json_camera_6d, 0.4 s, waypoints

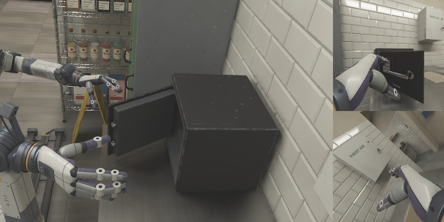R -105 91 665, 92 -15 36, 38 55 -74, 96, tips 15 -12 123, 21 106 124, 4 106 125, -13 107 122, -28 104 102. L -240 -51 1357, 52 83 -21, -80 56 22, 96, tips 15 12 123, 21 -106 124, 4 -106 125, -13 -107 122, -28 -104 102. Base. Camera 963, 11 -81 -58
{"right": {"position": [-0.105, 0.091, 0.665], "rotation": [0.086, -0.822, -0.562, 0.380, 0.549, -0.744], "gripper": 0.096, "thumb": [0.015, -0.012, 0.123], "index": [0.021, 0.106, 0.124], "middle": [0.004, 0.106, 0.125], "ring": [-0.013, 0.107, 0.122], "little": [-0.028, 0.104, 0.102]}, "left": {"position": [-0.240, -0.051, 1.357], "rotation": [-0.298, -0.061, -0.953, -0.802, 0.558, 0.215], "gripper": 0.096, "thumb": [0.015, 0.012, 0.123], "index": [0.021, -0.106, 0.124], "middle": [0.004, -0.106, 0.125], "ring": [-0.013, -0.107, 0.122], "little": [-0.028, -0.104, 0.102]}, "base": [0.000, 0.000, 0.000]}

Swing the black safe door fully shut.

{"right": {"position": [-0.104, 0.091, 0.665], "rotation": [0.087, -0.822, -0.562, 0.380, 0.549, -0.744], "gripper": 0.096, "thumb": [0.015, -0.012, 0.123], "index": [0.021, 0.106, 0.124], "middle": [0.004, 0.106, 0.125], "ring": [-0.013, 0.107, 0.122], "little": [-0.028, 0.104, 0.102]}, "left": {"position": [-0.246, -0.006, 1.407], "rotation": [-0.371, 0.397, -0.839, -0.763, 0.385, 0.520], "gripper": 0.096, "thumb": [0.015, 0.012, 0.123], "index": [0.021, -0.106, 0.124], "middle": [0.004, -0.106, 0.125], "ring": [-0.013, -0.107, 0.122], "little": [-0.028, -0.104, 0.102]}, "base": [0.000, 0.000, 0.000]}
